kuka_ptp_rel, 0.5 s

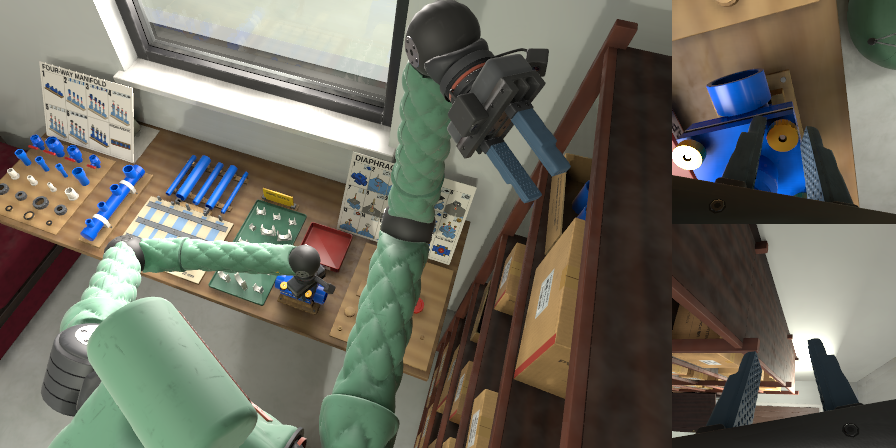R joints 86 -10 -2 106 40 90 73, 423 -305 1091, -63 -76 -13, 4 -19 98, 40. L joints 42 39 -69 118 -128 95 139, 581 98 114, 0 0 -100, -93 36 0, 31. Torso joints 844. Base. Camera 46 -250 1482, 49 23 -84, 44 -90 1

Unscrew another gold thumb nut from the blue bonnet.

R: PTP_REL {A1 0.06, A2 0.00, A3 0.01, A4 0.00, A5 0.00, A6 -0.03, A7 -0.03}
L: PTP_REL {A1 9.19, A2 1.80, A3 -10.76, A4 0.03, A5 4.26, A6 -6.23, A7 -57.99}
